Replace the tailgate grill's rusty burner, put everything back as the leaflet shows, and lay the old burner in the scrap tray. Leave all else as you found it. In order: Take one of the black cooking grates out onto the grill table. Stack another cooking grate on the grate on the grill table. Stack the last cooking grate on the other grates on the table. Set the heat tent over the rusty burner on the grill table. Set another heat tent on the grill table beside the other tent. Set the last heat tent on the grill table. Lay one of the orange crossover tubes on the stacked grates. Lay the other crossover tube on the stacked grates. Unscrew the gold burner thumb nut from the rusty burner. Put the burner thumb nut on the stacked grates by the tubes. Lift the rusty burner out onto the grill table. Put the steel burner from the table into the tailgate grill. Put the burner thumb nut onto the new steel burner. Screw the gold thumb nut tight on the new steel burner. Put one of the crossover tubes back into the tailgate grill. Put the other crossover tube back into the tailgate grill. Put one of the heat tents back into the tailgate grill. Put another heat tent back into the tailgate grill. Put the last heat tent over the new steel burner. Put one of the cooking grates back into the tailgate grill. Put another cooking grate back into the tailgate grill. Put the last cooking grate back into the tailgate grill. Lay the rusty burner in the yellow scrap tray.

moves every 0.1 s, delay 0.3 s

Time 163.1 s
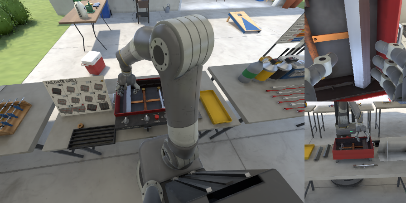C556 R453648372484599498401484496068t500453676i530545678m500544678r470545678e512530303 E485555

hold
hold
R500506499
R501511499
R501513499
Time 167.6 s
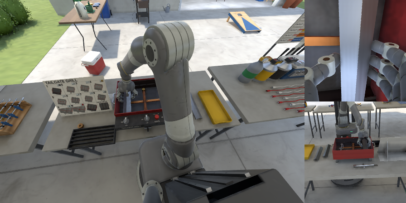C556 R449663372483598497402483488052t500461676i530536678m500536678r470536678e508535311 E485555

hold
R500499500
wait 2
R501497500
R500494500
R500493499
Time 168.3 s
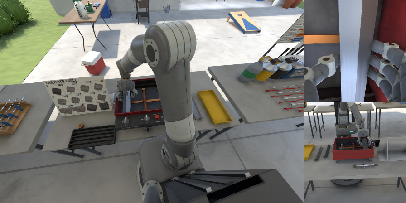C556 R449661372483598497402483488052t500461676i530536678m500536678r470536678e509534310 E485555

R500493499
R500493500
R500494501
R500494500
R500494500
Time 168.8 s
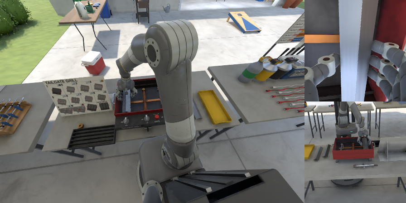C556 R449658372483598497402483488052t500461676i530536678m500536678r470536678e510533308 E485555

R500494500
R500494500
R500493500
R501492500
R502488500
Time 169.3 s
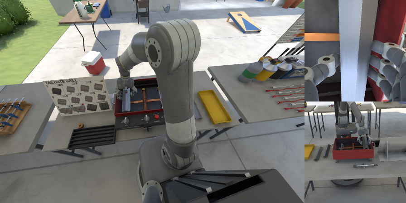C556 R449656372483598497402483488052t500461676i530536678m500536678r470536678e510533307 E485555

R503484501
R504482501
R505483501500501500500
R513486505500504498500
R522490509500507497500
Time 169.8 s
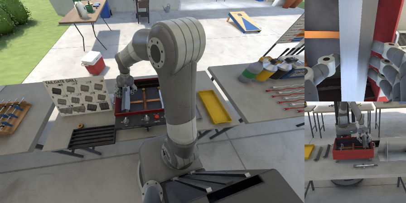C556 R450649372483598497402483488052t500461676i530536678m500536678r470536678e512531304 E485555

R526493511500509497500
R528494511500510497500
R534497513500511497500
R540499517499513498500
R543500519499515498500
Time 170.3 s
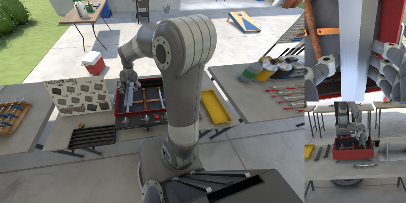C556 R460643376486599499401486499052t500461676i530536678m500536678r470536678e515529301 E485555

R543501520499515498500
R543501519499515498500
R544500519500515499500
R544499519500515499500
R544499519499515498500
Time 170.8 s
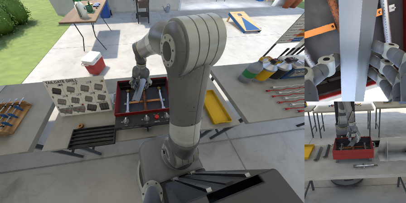C556 R483643386490599501404490526052t500461676i530536678m500536678r470536678e519529303 E485555

R544500518499515498500
R544500517499515498500
R543499516500515499500
R543500517500515499500
R544499519500515498500
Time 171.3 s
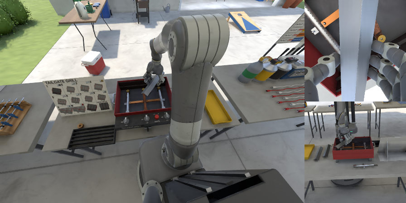C556 R508643396493600502415493553052t500461676i530536678m500536678r470536678e523531307 E485555

R544500520499515498500
R544500520499515499500
R544500519500515499500e505509519
R543500518500515498500
R542500518499514498500
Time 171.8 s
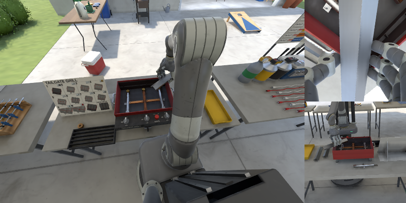C556 R532644406495600502434496575052t500461676i530536678m500536678r470536678e528535316 E485555

R544500519499514498500
R545500518500515498500
R541506518500512499500
R536512518500509500500
R535517519501508499500
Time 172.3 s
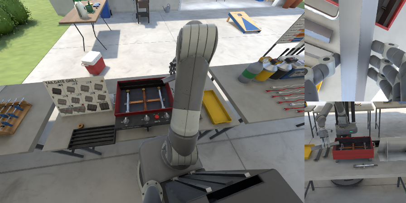C556 R557644416498600501458499591052t500461676i530536678m500536678r470536678e532543328 E485555

R535517518501508499500
R535518518500509500500
R536519519501509500500
R536519519501508500500
R534518518501507499500
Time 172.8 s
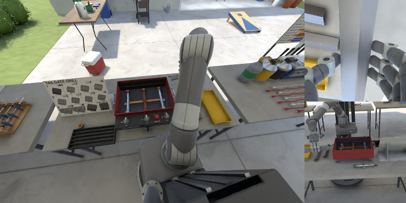C556 R577652426499600500476500597052t500461676i530536678m500536678r470536678e541556341 E485555

R523526513501505499500
R511533507
R505535503
R504535501
R504537501
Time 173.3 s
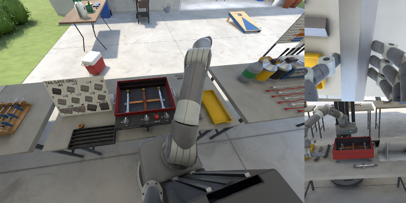C556 R594665435499600500488500599052t500461676i530536678m500536678r470536678e550572351 E485555

R504536502
R503524502
R500510501
R499503500
R499505499
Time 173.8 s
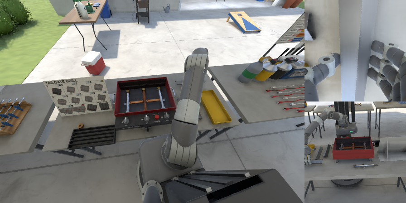C556 R596685436500600500488500599052t500461676i530536678m500536678r470536678e553581355 E485555

R500506499
R500504500
R500501500
R500500500
hold
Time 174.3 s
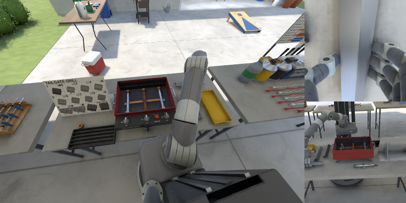C556 R596689436500600501488499599052t500461676i530536678m500536678r470536678e553582355 E485555

hold
R500501500
R500503500
R500503500
hold
hold
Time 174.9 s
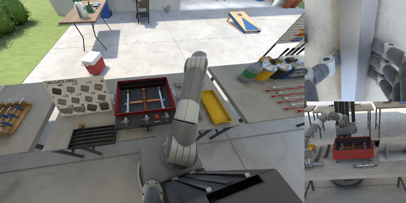C556 R596690436500600501488499599052t500461676i530536678m500536678r470536678e553582355 E485555

Rt500507498i500496499m500497499r500496499
R500500500t500499500i500499500m500499500r500499500
R500499500t500498500i500502500m500502500r500502500
Rt500498500i500503500m500503500r500503500
Rt500497500i500505500m500504500r500504500
Rt500494500i500507500m500507500r500507500
R500500500
hold
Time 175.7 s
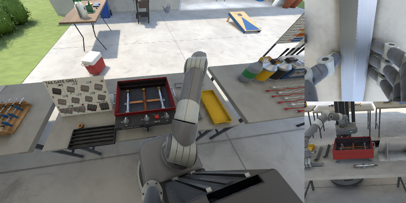C556 R596690436500600501488499599056t500459676i530538678m500538678r470538678e553582355 E485555

hold
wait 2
R500499500
R500492500
R500485500
R500483500
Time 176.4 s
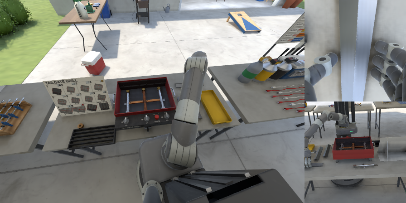C556 R596690436500600501488499599067t500454676i530544678m500544678r470544678e553582355 E485555

R500482499t500499500i500501500m500501500
R498476498
R495469497r500501500
R494466496t500499500i500501500m500501500
R495468497
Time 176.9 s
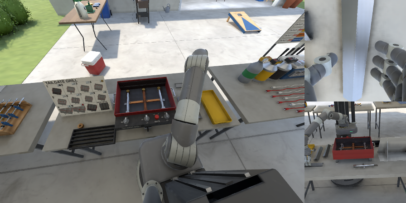C556 R596682436500600501488499599068t500453676i530544678m500544678r470544678e552577353 E485555

R497481499499500501500r500501500
hold
R500501500
hold
hold
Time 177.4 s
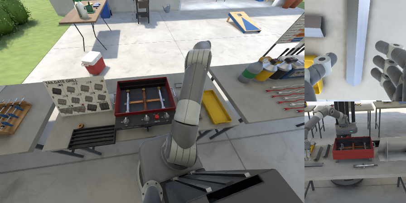C556 R594667435499600501488499599069t500453676i530545678m500545678r470545678e551571350 E485555

hold
R490487493t500491500i500508500m500508500r500508500
R479474487t500496500i500504500m500504500r500504500e481473487
R474468484t500488500i500511500m500511500r500511500
R475471485499500500500t500497500i500503500m500503500r500503500
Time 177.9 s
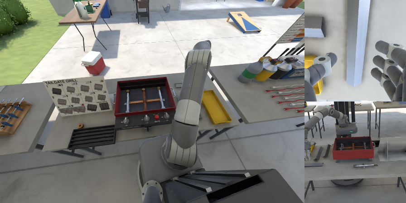C556 R593667434499600500488499599070t500453676i530545678m500545678r470545678e549568349 E485555

R477471485t500489500i500511500m500510500r500510500
R478472485t500484500i500516500m500516500r500516500
R486482491t500484500i500516500m500516500r500516500
hold
hold
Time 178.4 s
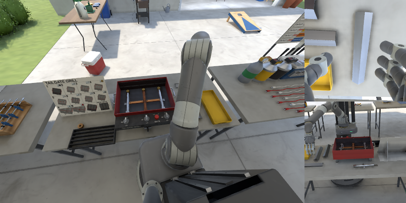C556 R580650426499600501488499599092t500442676i530557678m500557678r470557678e539553338 E485555

R500500500499500500500
hold
Ri500501500r500501500
Rt500496501i500509499m500504501r500509499
Rt500489501i500524496m500510501r500524496
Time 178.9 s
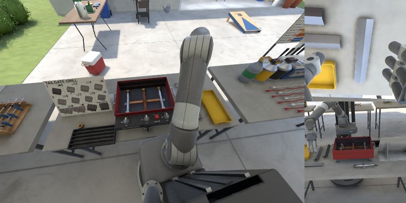C556 R578647425499600500488500599119t500428676i530570678m500570678r470570678e539552338 E485555

Rt500483501i500540488m500516501r500540488
Rt500485500i500538485m500516499r500538485
Rt500491500i500527486r500527486
Rt500494499
Ri500508494r500508494
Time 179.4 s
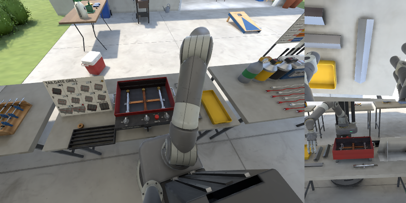C556 R578647425499600500488500599150t500413677i530607669m500586679r470607669e539552338 E485555

Ri500507495r500507495
R497500498t500503499m500496500
R483499489t500505500m500495500
R468498479t500508500m500492500
R460496474t500511500m500490500
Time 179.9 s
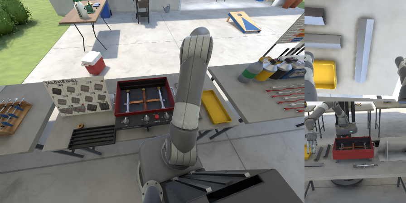C556 R577647424499600500488500599153t500408676i530624657m500589678r470624657e538552338 E485555

R459496473t500502500i500499501m500496501r500499501
R459496474t500500499i500499500m500499499r500499500
R458496475t500505499m500493499r500499500
R458496475t500510499i500501499m500490499r500501499
R460495474t500511500m500488500
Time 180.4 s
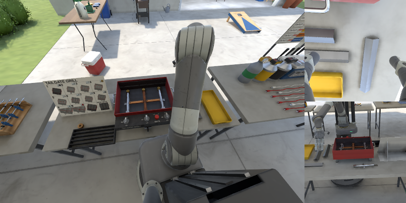C556 R557646411500600501488499599140t500417677i530624657m500580679r470624658e529540324 E485555

R460495473t500509500i500501500m500488500
R460496473t500506500m500487500
R460496473t500506500m500488500
R460496473t500507500m500488500
R461496473t500508500m500488500
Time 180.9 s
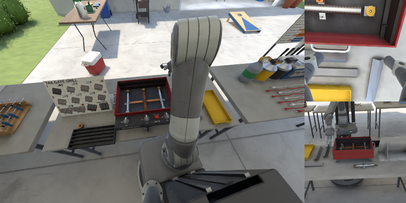C556 R534644397500600501488499599111t500429676i530626656m500563678r470625656e523531308 E485555

R463498475t500509500m500488496
R470504478t500510499m500488490
R478510480t500510499m500487483
R481513480t500510500m500488486
R481513480t500509500m500489492
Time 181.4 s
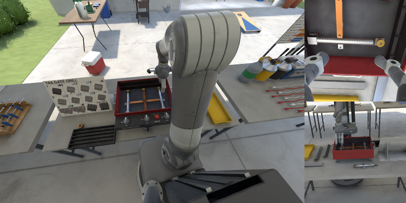C556 R514643383500600501488499599081t500439676i530625657m500543674r470625656e521527296 E485555

R481513480t500512493m500496498
R483514482t500512489m500495500
R489515489t500512485m500496500
R496514497t500512487
R500509501t500510492
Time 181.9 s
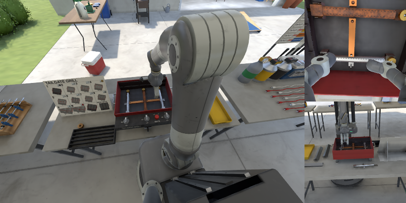C556 R503651372500600500488500599051t500455671i530625657m500530661r470625656e520526292 E485555

Rt500507496
Rt500502502m500498499r500499501
Rt500496504i500498502m500495497r500496503
R500501500t500502501i500499500m500501500r500499500
R500509500m500502501r500501499
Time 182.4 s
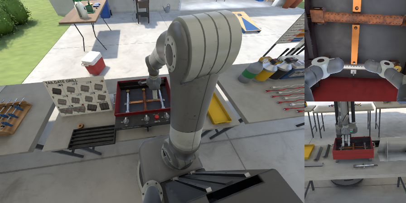C556 R502655371499600500488500599034t500469657i530625657m500526660r470625657e519527294 E485555

R500518500t500504498i500502498
R499522500
R499522500
R500521499
R501519499
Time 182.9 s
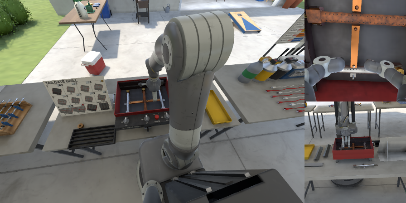C556 R502661371500600500488500599033t500470659i530621660m500526660r470625656e517528298 E485555

R501511500
R500504500
hold
hold
R500502500i500502498m500499499
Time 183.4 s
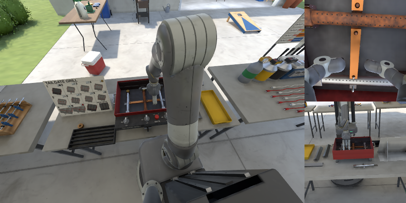C556 R502669371499600500488500599033t500471658i530623659m500526660r470625656e515530303 E485555

R499504499m500499500
R499506499t500502499i500501499m500496499r500498502
R499506500i500502498m500499500r500500501
R499506500t500503499i500502498m500496499r500498502
R499505500t500502500i500503497m500501500r500500499
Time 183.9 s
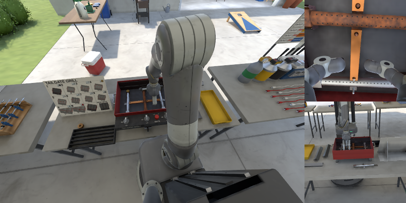C556 R502671371499600500488500599031t500471658i530622659m500525660r470625657e515530304 E485555

Rt500502499i500502498m500496498r500499501
Rt500501500i500505496m500501500r500503497
R500500500m500501501
Rt500500501i500504496r500503497
Ri500501499r500503497
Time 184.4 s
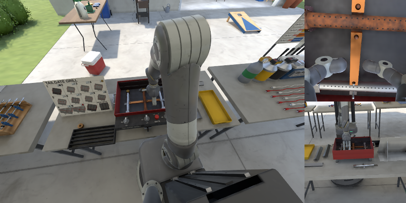C556 R501673371499600500488500599026t500474657i530621660m500522659r470622660e514531305 E485555

hold
Rt500505500m500496500r500503497
Rm500495500
Rt500505500m500495500
Rt500504500m500495500r500503497
Rt500503500m500495500
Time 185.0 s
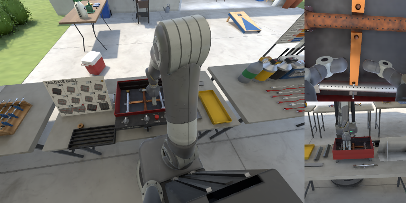C556 R501673371499600500488500599022t500476658i530625657m500521660r470622660e514531305 E485555

Rt500503500m500495500
Rt500504500m500495500
Rt500504500m500495500
Rt500500499m500498499
Rt500502498i500496504m500495497r500501499
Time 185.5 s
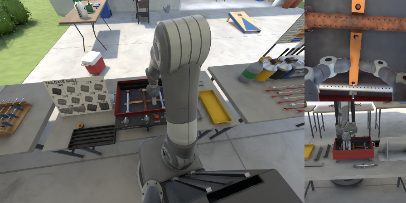C556 R501673371499600500488500599012t500480658i530625657m500515660r470621660e514531305 E485555

Ri500494506m500495496r500499501
Rt500504498i500493506m500494497r500498501
Rr500498501
Rt500505498i500496503m500493497r500497502
Ri500498501m500492497r500492506
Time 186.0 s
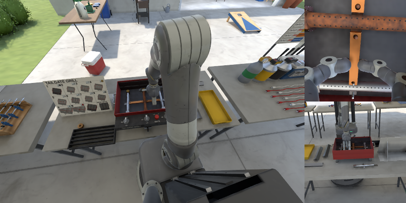C556 R501673371499600500488500599011t500481658i530620662m500514660r470619662e514531305 E485555

Rt500505497i500499501m500491496
Rt500506497i500499500r500492505
Ri500499500m500490495r500493505
Ri500499501m500489495r500493504
Ri500501499r500492504
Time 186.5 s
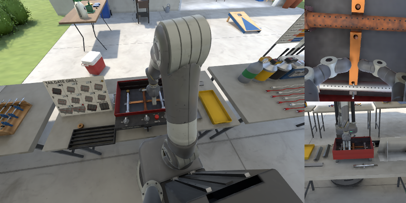C556 R501673371499600500488500599011t500481658i530611668m500514660r470610668e514531305 E485555

Ri500502498r500496502
Rt500507496r500495503
Ri500503498r500494503
Rr500495502
R500500500
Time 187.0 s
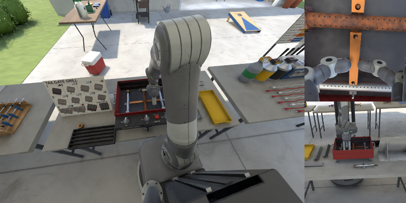C556 R501673371499600500488500599010t500481658i530603673m500514660r470602673e514531305 E485555

R500498500r500498501
R500497500
R500497500
R500497500
R500497500
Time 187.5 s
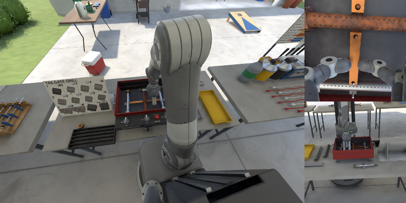C556 R501672371499600500488500599010t500481658i530604673m500514661r470595676e514531305 E485555

R500497500
R500497500
R500496500
R500496500
R500496500
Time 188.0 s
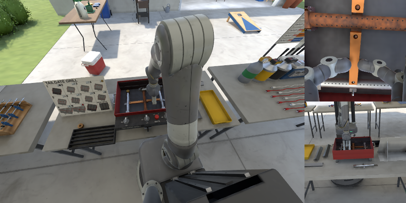C556 R501671371499600500488500599010t500481658i530604673m500514661r470595677e515530304 E485555

R500496500
R500495500
R500495500
hold
hold
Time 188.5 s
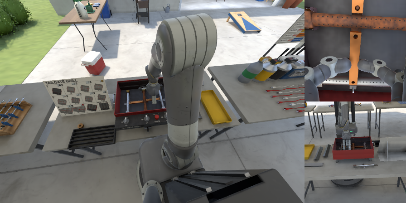C556 R501668371499600500488500599010t500481658i530604673m500514661r470595677e515530302 E485555

hold
R500491499
R499483498
R499480499
R498481500
R498481500
